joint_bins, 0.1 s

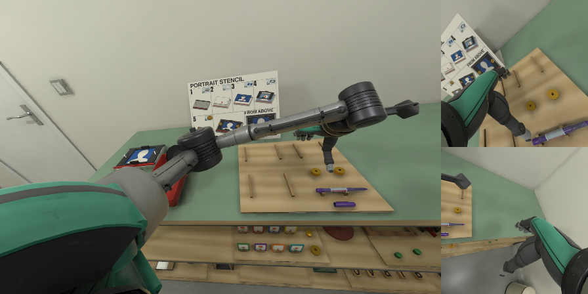R joints 94 52 -49 112 -114 102 -132, 532 -199 241, 0 0 -100, 100 0 0, 96, tips 15 -12 123, 21 106 124, 4 106 125, -13 107 122, -28 104 102. L joints 87 24 -67 92 37 -109 88, 605 98 85, 0 0 -100, -80 -60 0, 96, tips 15 28 114, 21 -121 114, 4 -122 116, -13 -123 111, -29 -119 91. Torso joints 171. Base. Head 41 26. Camera 167 60 409, 56 59 -58, 64 -75 -14

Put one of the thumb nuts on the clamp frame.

128 128 128 128 128 128 128 255 128 128 128 128 128 128 128 128 128 128 128 128 128 128 128 126 126 127 126 126 130 129 254 128 128 128 128 128 128 128 128 128 128 128 128 128 128 128 128 128 128 128 128 128
